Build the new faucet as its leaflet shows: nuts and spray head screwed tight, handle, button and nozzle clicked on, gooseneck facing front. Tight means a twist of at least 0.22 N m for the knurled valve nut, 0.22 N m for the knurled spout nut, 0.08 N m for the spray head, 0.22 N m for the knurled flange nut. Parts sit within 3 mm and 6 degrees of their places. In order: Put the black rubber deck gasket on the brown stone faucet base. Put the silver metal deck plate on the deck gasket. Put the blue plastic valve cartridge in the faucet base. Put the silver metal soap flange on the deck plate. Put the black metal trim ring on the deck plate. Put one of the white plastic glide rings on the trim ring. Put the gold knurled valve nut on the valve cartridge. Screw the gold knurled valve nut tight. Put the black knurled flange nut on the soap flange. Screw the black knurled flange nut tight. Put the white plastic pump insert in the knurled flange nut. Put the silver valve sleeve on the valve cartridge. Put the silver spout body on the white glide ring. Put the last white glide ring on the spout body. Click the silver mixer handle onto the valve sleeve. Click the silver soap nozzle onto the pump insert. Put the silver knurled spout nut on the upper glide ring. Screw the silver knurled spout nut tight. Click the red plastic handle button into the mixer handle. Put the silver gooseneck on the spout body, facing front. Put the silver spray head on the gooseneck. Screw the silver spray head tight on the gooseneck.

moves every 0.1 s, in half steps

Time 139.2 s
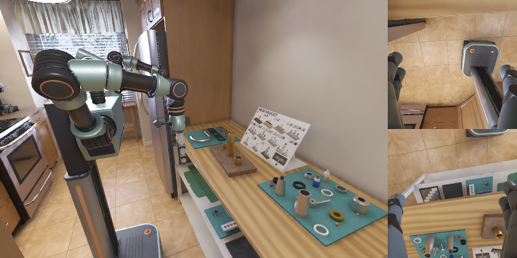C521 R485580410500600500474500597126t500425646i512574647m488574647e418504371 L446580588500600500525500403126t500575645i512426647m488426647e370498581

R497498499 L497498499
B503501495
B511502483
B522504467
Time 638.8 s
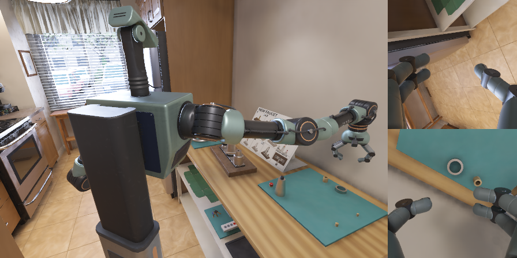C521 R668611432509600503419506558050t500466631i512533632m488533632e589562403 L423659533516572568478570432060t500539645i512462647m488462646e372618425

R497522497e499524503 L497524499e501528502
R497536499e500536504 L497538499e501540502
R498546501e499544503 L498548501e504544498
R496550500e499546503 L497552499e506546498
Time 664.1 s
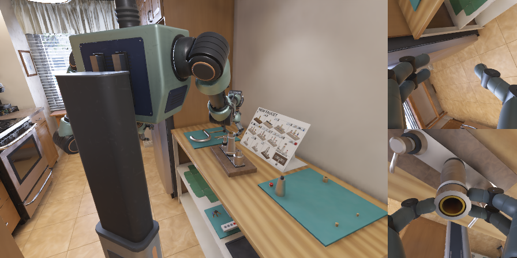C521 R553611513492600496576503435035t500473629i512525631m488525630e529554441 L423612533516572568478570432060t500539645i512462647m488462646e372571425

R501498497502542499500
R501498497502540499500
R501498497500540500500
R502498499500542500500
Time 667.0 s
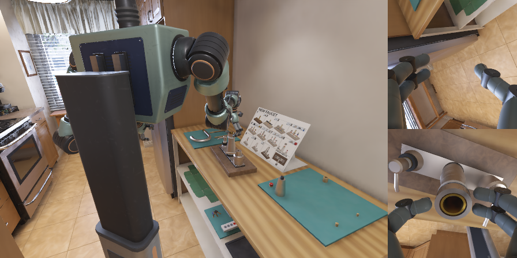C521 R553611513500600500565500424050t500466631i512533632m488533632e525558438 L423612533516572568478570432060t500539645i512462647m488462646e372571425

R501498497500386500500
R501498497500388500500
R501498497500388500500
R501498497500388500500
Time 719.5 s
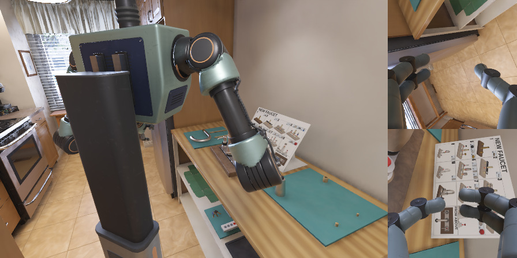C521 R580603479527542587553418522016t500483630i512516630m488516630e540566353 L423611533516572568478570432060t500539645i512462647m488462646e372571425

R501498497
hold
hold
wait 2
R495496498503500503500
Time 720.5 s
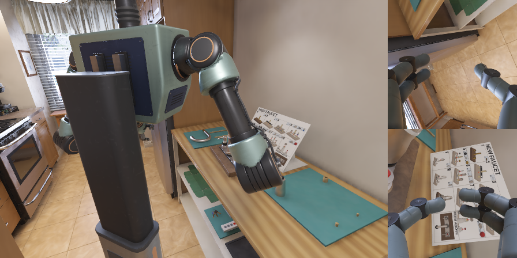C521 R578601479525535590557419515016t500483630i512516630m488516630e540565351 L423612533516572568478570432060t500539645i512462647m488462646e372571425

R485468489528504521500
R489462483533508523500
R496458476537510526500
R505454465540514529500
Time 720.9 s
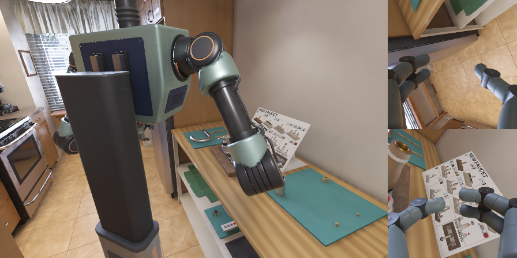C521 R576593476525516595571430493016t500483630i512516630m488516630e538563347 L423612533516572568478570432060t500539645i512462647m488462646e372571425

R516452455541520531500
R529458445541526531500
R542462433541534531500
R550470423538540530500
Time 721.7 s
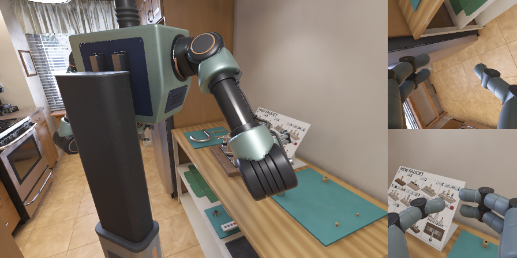C521 R594582446566488574571479433016t500483630i512516630m488516630e537553333 L423611533516572568478570432060t500539645i512462647m488462646e372571425

R552522368518558523500
R542526370513556521500
R529530371509554518500
R519532373507554517500
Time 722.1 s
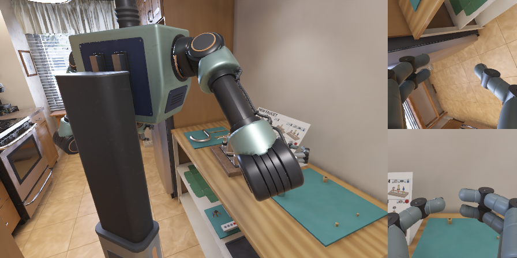C521 R605588415593495537537499407016t500483630i512516630m488516630e536548328 L423611533516572568478570432060t500539645i512462647m488462646e372571425

R509528386502548514500
R503524397499542513500
R498520410498536510500
R494516429497530508500
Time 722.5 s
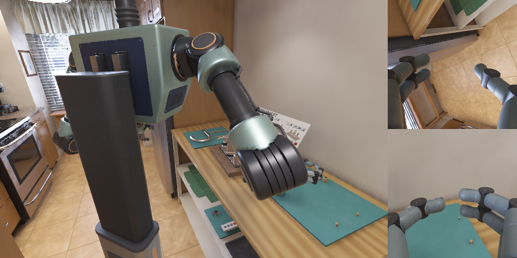C521 R606593392600504508508501400016t500483630i512516630m488516630e535544325 L423611533516572568478570432060t500539645i512462647m488462646e372571425

R492512445496524506500
R494506466497516503500
R497502482
hold
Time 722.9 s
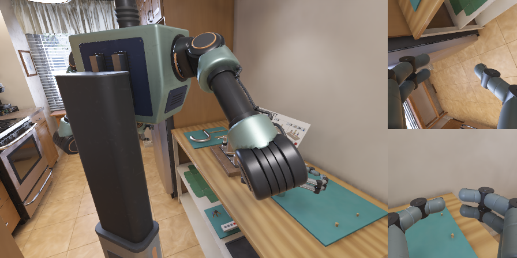C521 R605595383600507495495499400016t500483630i512516630m488516630e534544324 L423611533516572568478570432060t500539645i512462647m488462646e372571425

hold
hold
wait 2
R499500503
hold
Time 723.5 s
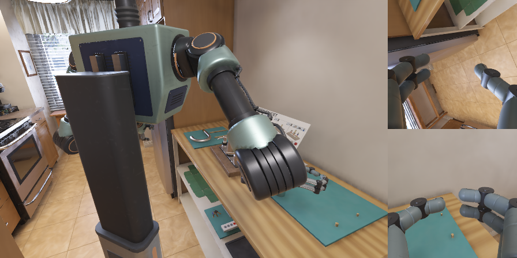C521 R605596383600507495495499400016t500483630i512516630m488516630e534544324 L423611533516572568478570432060t500539645i512462647m488462646e372571425

hold
hold
B500501498
B501505492
B501510483
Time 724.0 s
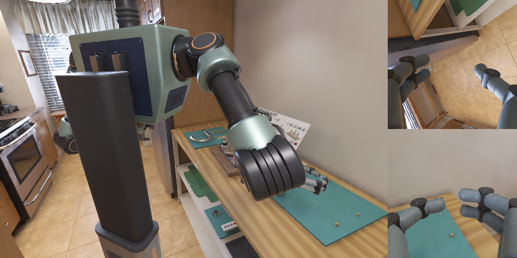C521 R605596382600507494494499400016t500483630i512516630m488516630e533544324 L424611533517571568477570432060t500539645i512462647m488462646e371571427

R496496502 B502517474
R494494502500500500500 B503523464
R493494503 B505528456
B506533447
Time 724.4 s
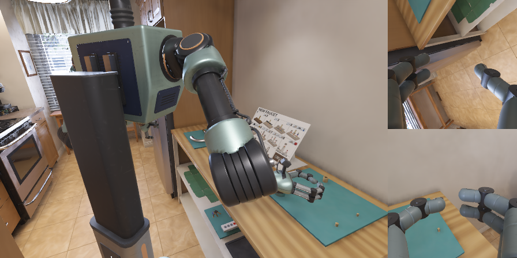C521 R597596374599507486486500401016t500483630i512516630m488516630e518544321 L429611538522571566472570434060t500539645i512462647m488462646e367571439

B507537440
B508542432
B509546426
B510548423
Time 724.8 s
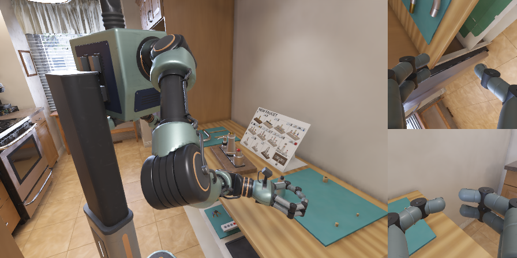C521 R575596355594507466466500406016t500483630i512516630m488516630e489544320 L444611551536571560459570441060t500539645i512462647m488462646e364571465

B510549421
B510551417
B510552415
B511553414
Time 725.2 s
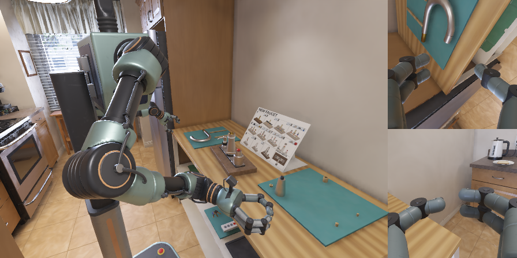C521 R545595341583507445445500417016t500483630i512516630m488516630e454544326 L464611562549571550446570453060t500539645i512462647m488462646e366571496

B511553415
B510550419
B510547423
B509545427
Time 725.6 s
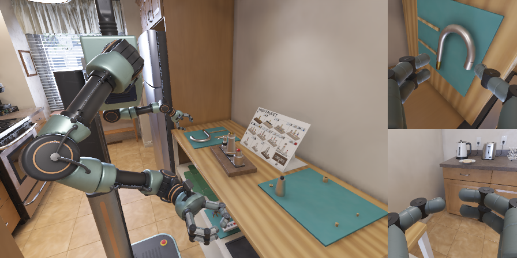C521 R512595334568507427427499432016t500483630i512516630m488516630e420544341 L487611568559571537437570467060t500539645i512462647m488462646e375571527

B508542432
B507539437
B506534446
B505529453
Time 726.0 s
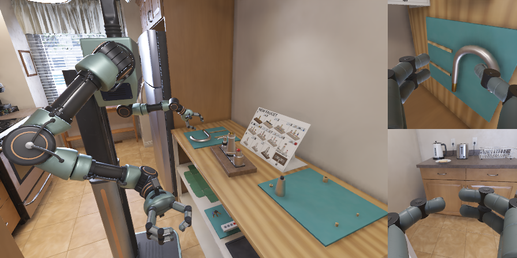C521 R486595334553507416415499447016t500483630i512516630m488516630e397544358 L504612568565572525432570479060t500539645i512462647m488462646e387571549

B504524461
B503518470
B502513480
B501507489
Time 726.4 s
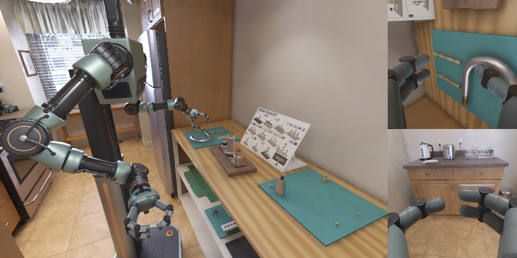C521 R474595335545507411411499455016t500483630i512516630m488516630e387544367 L514612567567572519430570485060t500539645i512462647m488462646e395571559

hold
hold
hold
hold
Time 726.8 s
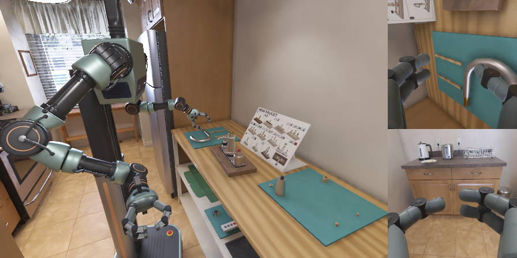C521 R473596335544507411410499456016t500483630i512516630m488516630e387544368 L514611567567572519430570486060t500539645i512462647m488462646e396571559

hold
hold
Lt500505501i500495501m500496501
Lt500522500i500478500m500478500
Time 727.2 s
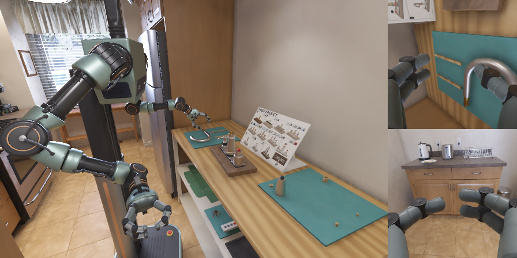C521 R473595335544507411410499455016t500483630i512516630m488516630e387544368 L514611567567572519430570486061t500540646i512461647m488461647e396571559

Lt500544493i500455493m500455493
Lt500552483i500450486m500449486
Lt500541481i500456481m500456481
Lt500524486i500473485
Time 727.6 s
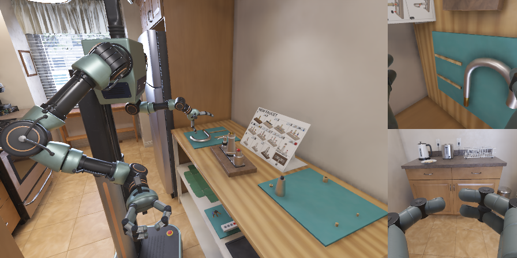C521 R473595335544507411410499455016t500483630i512516630m488516630e387544368 L514611567567572519430570486126t500590634i512411637m488410637e396571559

Lt500511492
Lt500509493m500495497
Lt500504496
Lt500502497
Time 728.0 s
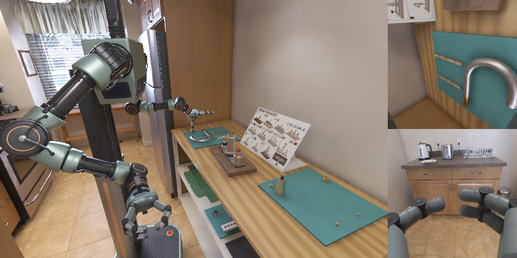C521 R473595335544507411410499455016t500483630i512516630m488516630e387544368 L514611567567572519430570486126t500601627i512397628m488399629e396571559

hold
L498508510498500505500t500501499
L495518519495498513500
L492528534494498522500
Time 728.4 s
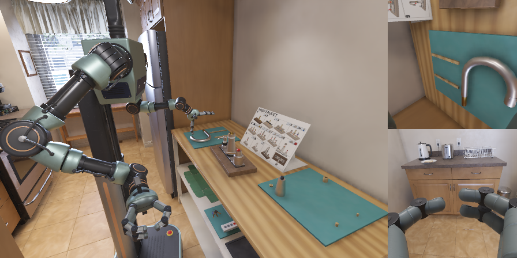C521 R473596335544507411410499455016t500483630i512516630m488516630e387544368 L514613569564575518427567484126t500602626i512397628m488397629e397570562

L491536541492498527500
L490540545491496530500
L490540543489496531500
L491538541489496531500
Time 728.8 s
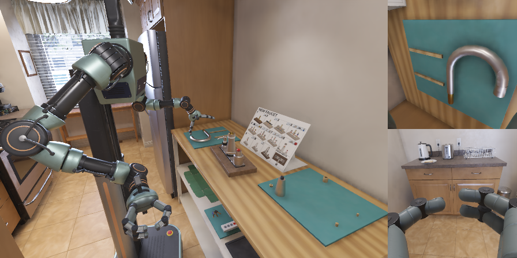C521 R473595335544507411410499455016t500483630i512516630m488516630e387544368 L512621576550586515417552480126t500602626i512397628m488397629e405568572

L492536542490498532500
L492538542490498532500
L492538544491496530500
L492540544491496530500
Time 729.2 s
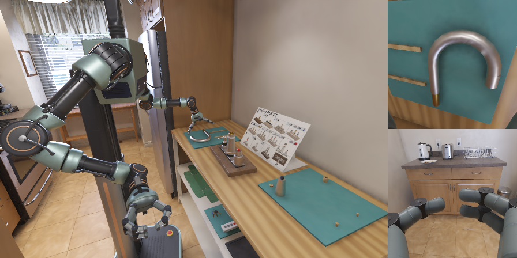C521 R473595335544507411410499455016t500483630i512516630m488516630e387544368 L510629585529595509408530475126t500602626i512397628m488397629e415567576

L492540542491496530500
L493540540490496528500
L492534534493498525500
L494524526495498519500
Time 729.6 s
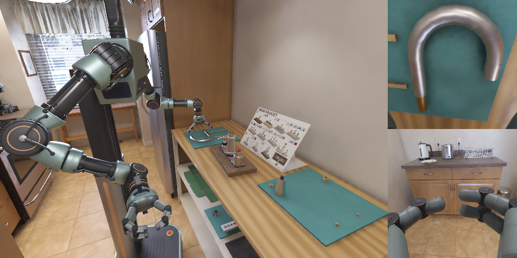C521 R473595335544507411410499455016t500483630i512516630m488516630e387544368 L508639594506600502405506471126t500602626i512397628m488397629e427567576

L494516518497498514500
L497508508
hold
hold
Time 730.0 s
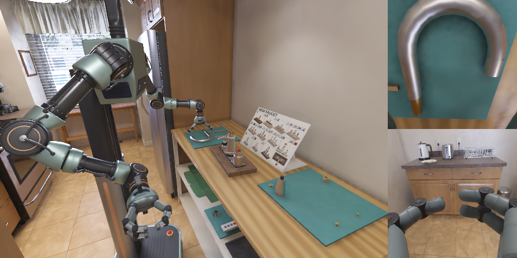C521 R473595335544507411410499455016t500483630i512516630m488516630e387544368 L507641597500600500405500470126t500602626i512397628m488397629e432567576

hold
hold
hold
L502500499
hold
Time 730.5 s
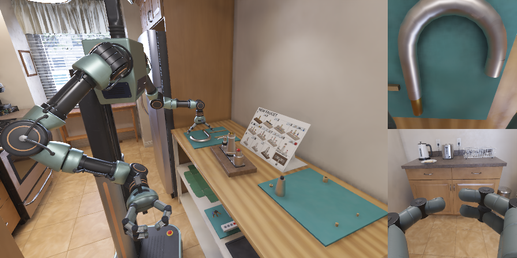C521 R473595335544507411410499455016t500483630i512516630m488516630e387544368 L507641596500600500405500470126t500602626i512397628m488397629e432567576

hold
hold
L503498501t500495505i500506504m500506504
L508498503t500491508i500511506m500511506
L515498505t500488510i500513508m500513508
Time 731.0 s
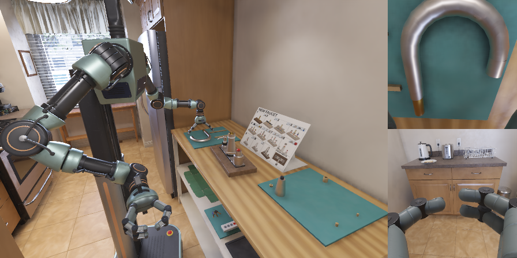C521 R473595335544507411410499456016t500483630i512516630m488516630e387544368 L508641597500600500405500470126t500598629i512402632m488403632e433567575

L520498507t500486510i500512508m500511507
L523496508t500487509i500512508m500511507
L523498508t500488508i500512508m500513508
L521498509t500490507i500513508m500512508
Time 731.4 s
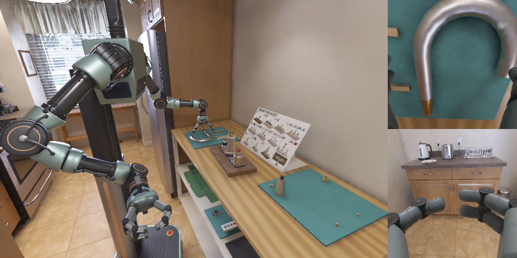C521 R473595335544507411410499455016t500483630i512516630m488516630e387544368 L513641598500600500405500470126t500583641i512417641m488416641e439566575

L523498508t500490505i500511506m500511506
L521498509t500491503i500512504m500511504
L521496509t500492501i500512501m500513501
L522496511i500512500m500513500
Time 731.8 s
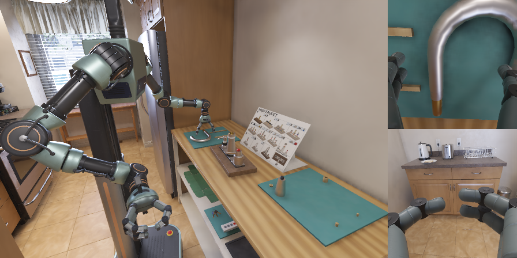C521 R473595335544507411410499455016t500483630i512516630m488516630e387544368 L518641600500600500405500470123t500571646i512431647m488431647e445564574

L521498509t500497500i500511500m500511500
L518502508t500493500i500511500m500512500
L514504507t500490500i500512500m500512500
L510506504t500490500i500511500m500512500
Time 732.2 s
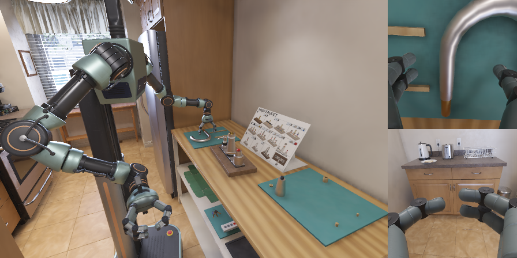C521 R473595335544507411410499455016t500483630i512516630m488516630e387544368 L522641602500600500405500470105t500566646i512443647m488444647e451562573

L508510503t500491500i500511500m500512500
L505514502t500492500i500512500m500512500
L500518500t500492500i500512500m500512500
L500520500t500491500i500505500m500505500
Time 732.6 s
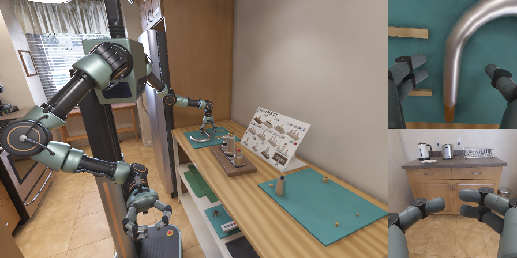C521 R473595335544507411410499455016t500483630i512516630m488516630e387544368 L524644602500600500405500470080t500555646i512457647m488458647e455561572

L497518499t500490500i500505500m500504500
L498512501t500490500m500502500
L500508500t500490500
Lt500499500i500504500m500504500
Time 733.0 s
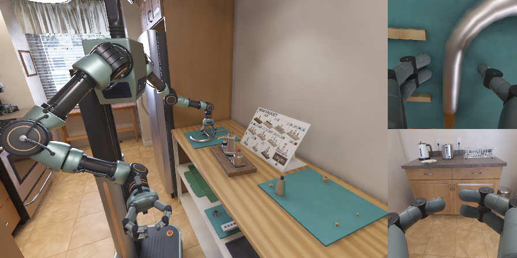C521 R473595335544507411410499455016t500483630i512516630m488516630e387544368 L524648602500600500405500470062t500542646i512463647m488463647e457560571

L497500499498500501500t500490498i500510498m500510498
Lt500498500i500502500m500501500
Lt500488498i500506499m500506499
Lt500497501i500500501m500500501
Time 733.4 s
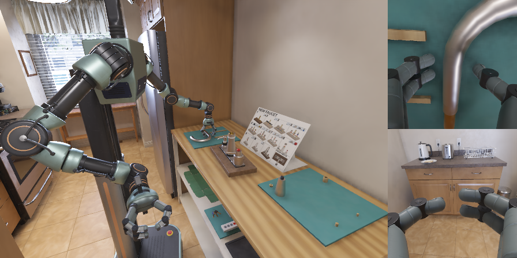C521 R473595335544507411410499455016t500483630i512516630m488516630e387544368 L524648602500600500405499470050t500536645i512468646m488468646e457560571

L498496501t500498500i500502500m500502500
Lt500493499i500507499m500507499
L497494499t500495500i500504500m500504500
Li500504500m500504500
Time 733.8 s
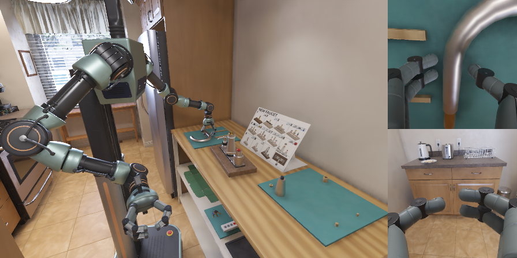C521 R473595335544507411410499455016t500483630i512516630m488516630e387544368 L524648602500600500405499470038t500529645i512474646m488473646e457560571

Lt500497501i500503501m500503501
L498498501t500496501i500504501m500504501
Lt500495500i500504500
Lt500495500i500505500m500505500
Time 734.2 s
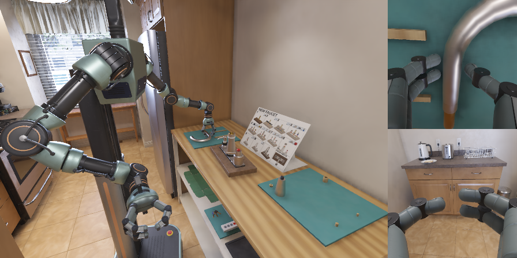C521 R473595335544507411410499455016t500483630i512516630m488516630e387544368 L524648602500600500405499470031t500525646i512477647m488477647e457560571

Lt500494500i500506500m500505500
Lt500495500m500506500
Lt500499500i500502500m500505500
Lt500493497i500505498m500505498
Lt500483493i500513495m500512495
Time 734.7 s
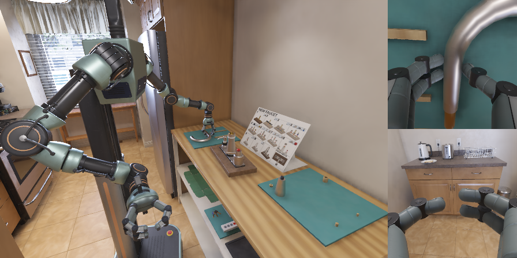C521 R473595335544507411410499456016t500483630i512516630m488516630e387544368 L524648602500600500405499470022t500521646i512481647m488481647e457560571

Lt500473487i500520491m500519491
Lt500472486i500521491m500520491
Lt500473487m500520492
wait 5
L500492500
L500488500
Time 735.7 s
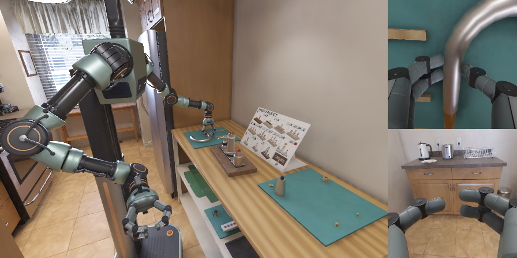C521 R473595335544507411410499455016t500483630i512516630m488516630e387544368 L524647602500600500405499470020t500519645i512482646m488482646e457560571

L498482501499500498500
L497478499497500497500
L497476499493500499500
L496476502490500498500
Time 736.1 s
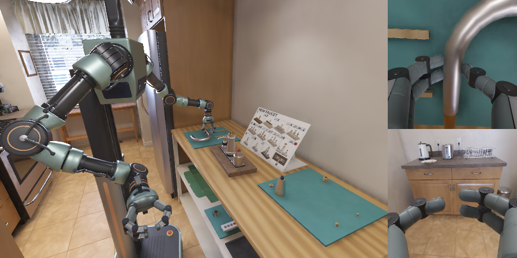C521 R473595335544507411410499456016t500483630i512516630m488516630e387544368 L524644602501600497405500470020t500519645i512482646m488482646e454560573

L497474503490500498500
L496478502491500499500
L498482501493500499500
L497488499494500500500
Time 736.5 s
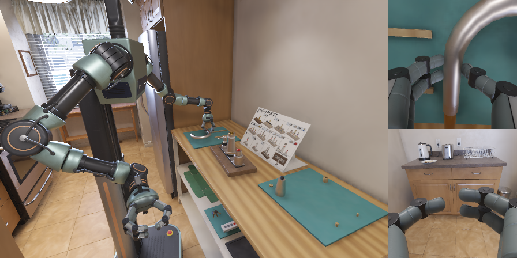C521 R473595335544507411410499455016t500483630i512516630m488516630e387544368 L524640603503600491405500470020t500519645i512482646m488482646e453560576

L497492499
hold
hold
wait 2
L502484488491500499500
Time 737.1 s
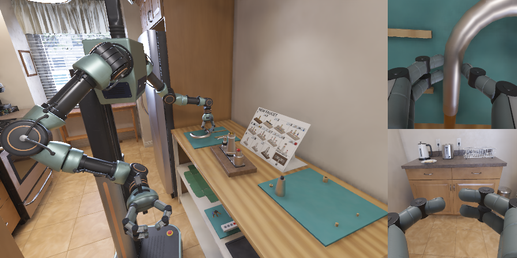C521 R473595335544507411410499455016t500483630i512516630m488516630e387544368 L524640602502600490405499470020t500519645i512482646m488482646e453559576

L505468476483502496500
L509452464474502494500
L510446457468502491500
L511444454465502493500
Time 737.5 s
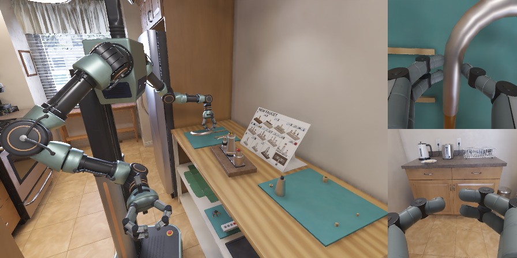C521 R473595335544507411410499455016t500483630i512516630m488516630e387544368 L526633597506597477404499471020t500519645i512482646m488482646e451559579

L511444454465502493500
L514444455464502491500
L513444453464502491500
L512444452464502491500
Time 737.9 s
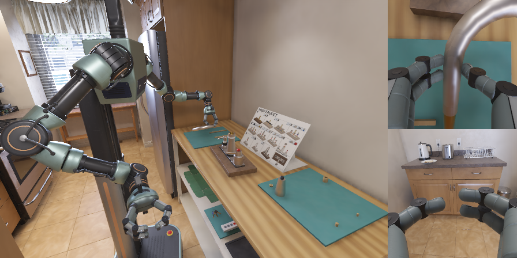C521 R473595335544507411410499455016t500483630i512516630m488516630e387544368 L529622586511588454404498473020t500519645i512482646m488482646e451557581

L512442452464502491500
L512442452464502491500
L514442449464502491500
L515442446465502493500
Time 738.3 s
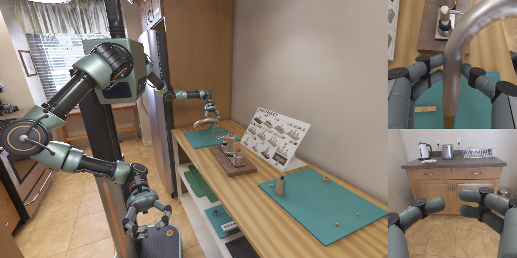C521 R473595335544507411410499456016t500483630i512516630m488516630e387544368 L532609574516571431403497475020t500519645i512482646m488482646e452556582

L515444448465502493500
L514444449464502491500
L514444451464502491500
L515444448464502491500
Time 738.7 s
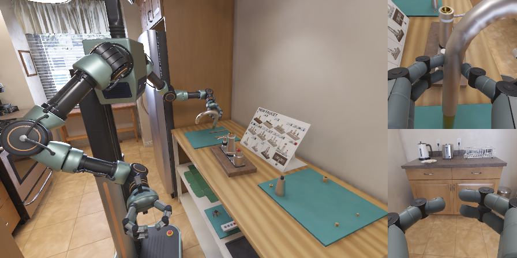C521 R473595335544507411410499456016t500483630i512516630m488516630e387544368 L536597563518550415403498477020t500519645i512482646m488482646e454556580

L515446448466502490500
L515446448464502491500
L514446451465502493500
L515446448465502493500
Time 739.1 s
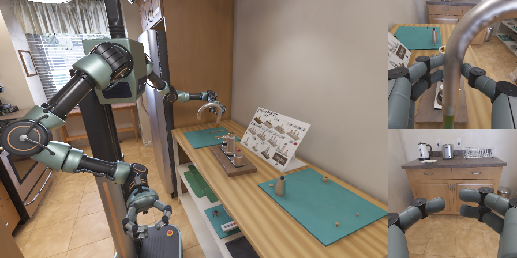C521 R473595335544507411410499455016t500483630i512516630m488516630e387544368 L539587554520529406402498479020t500519645i512482646m488482646e456557577

L515446448466502490500
L515448448466502490500
L515450446466502492500
L516458439472502494500
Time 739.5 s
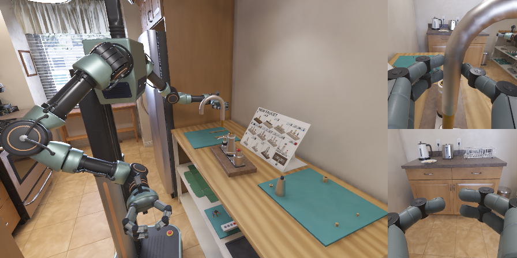C521 R473595335544507411410499455016t500483630i512516630m488516630e387544368 L544575541519502402402500481020t500519645i512482646m488482646e459558571

L521468431481502495500
L525480425490500498500
L528490421
L524496427
